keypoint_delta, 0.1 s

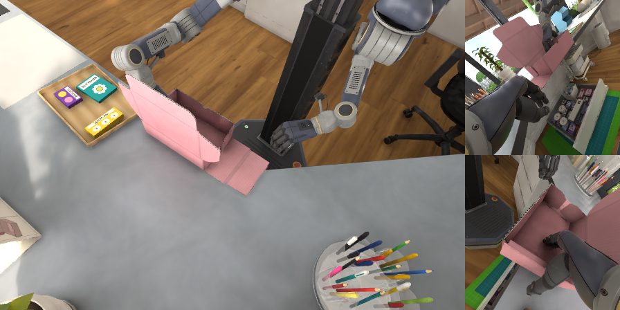R -140 780 598, -7 99 7, 84 10 -54, 96, tips 15 -12 123, 21 106 124, 4 106 125, -13 107 121, -28 104 102. L 243 790 532, -41 91 -8, 89 42 19, 4, tips 15 -38 124, 21 -56 125, 4 -57 126, -13 -57 122, -28 -59 109. Base. Camera 1554, 10 86 51, 99 -11 0

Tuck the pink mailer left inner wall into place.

R502511498493493509492504510t500499500i500500500m500495502r500500500l500500500 L506532512521507499513507490t500500500i500500500m500500499r500500500l500500501 B500500500
